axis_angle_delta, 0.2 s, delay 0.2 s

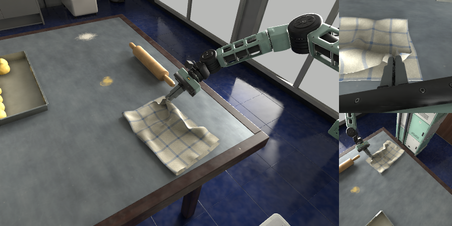R 799 139 39, 0 87 -49, 95 14 26, 2. Camera 199 568 665, 58 -42 -69, -55 -84 5

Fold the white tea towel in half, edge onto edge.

position: 0.6 -0.1 -0.5; rotation: -0.12 -0.59 -0.80 0.2; gripper: 0.4
